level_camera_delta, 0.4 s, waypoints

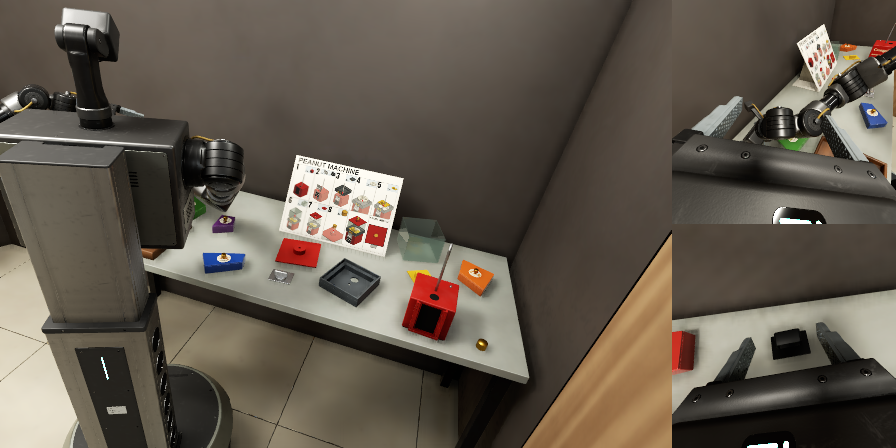R -531 757 1505, 13 66 74, 99 -1 -16, 86. L -626 499 1308, 90 31 31, 21 31 -93, 110. Base. Camera 841, 7 52 85, 99 -13 0

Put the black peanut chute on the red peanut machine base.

R501527509500501500500 L500500500 B500500500
